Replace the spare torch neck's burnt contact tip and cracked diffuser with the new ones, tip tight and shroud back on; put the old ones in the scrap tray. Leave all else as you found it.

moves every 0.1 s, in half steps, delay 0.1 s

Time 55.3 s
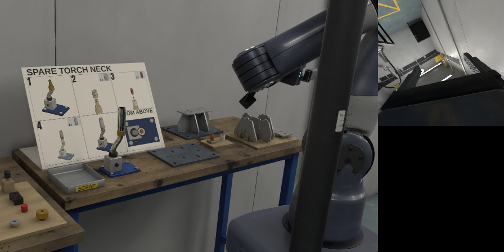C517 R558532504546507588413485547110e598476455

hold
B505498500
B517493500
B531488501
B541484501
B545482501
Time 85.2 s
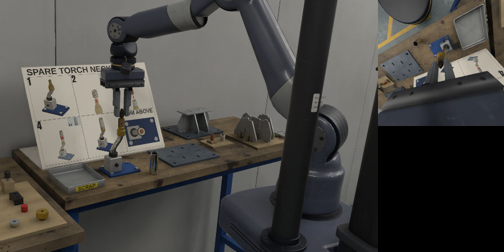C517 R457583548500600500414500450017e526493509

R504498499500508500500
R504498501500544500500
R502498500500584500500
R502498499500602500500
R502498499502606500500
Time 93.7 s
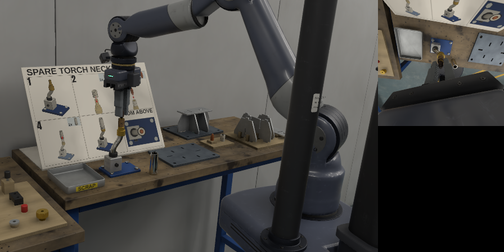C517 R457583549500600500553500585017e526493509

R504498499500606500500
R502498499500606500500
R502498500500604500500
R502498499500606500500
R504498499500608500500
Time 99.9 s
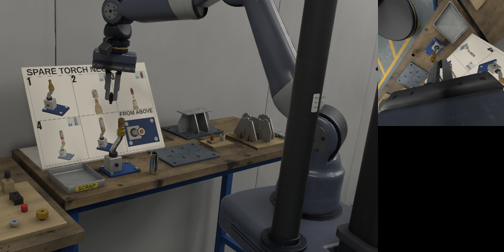C517 R449571543492600503401492494010e528490505

R462512470493574519500
R466518473491574520500
R469526477491576520500
R472532480489574520500
R476538481484574521500
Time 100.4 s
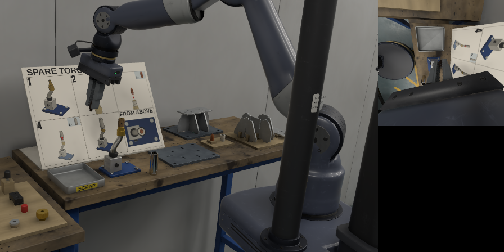C517 R438576535478597508423478560010e526490501

R479544484482572522500
R483548487482572522500
R483550487480572522500
R483548487478570523500
R484556490478566523500
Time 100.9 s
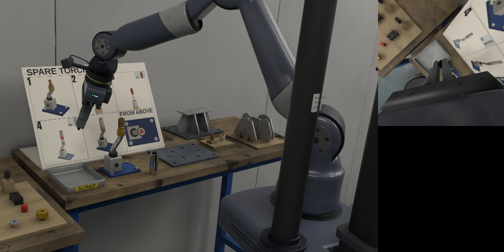C517 R432589531465593511484482597010e523492499

R486568490480560522500
R490566491483542516500
R497552495492520508500
R502532500497506503500
R502512500
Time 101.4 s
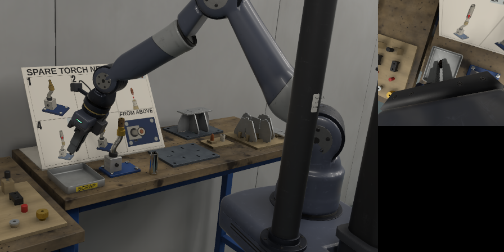C517 R428605528456589514530499595010e516498500

R502502499500500500500
hold
hold
R502516500
R502538500
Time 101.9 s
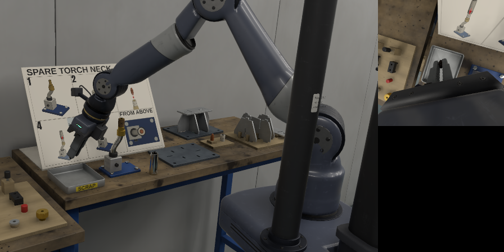C517 R428607528456589514531500595010e515499500

R502550500
R502550499
R502540499
R502524500
R502510500
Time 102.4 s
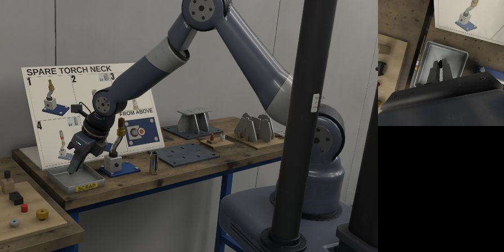C517 R428619528456589514531500595010e509505502

hold
hold
R502498499500500500510
R502498499500500500509
hold
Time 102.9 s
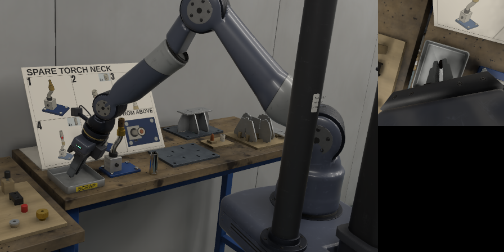C517 R428621528456589514531500595016e509506502

R502498500
R502488500
R502470500
R504444501
R508420502
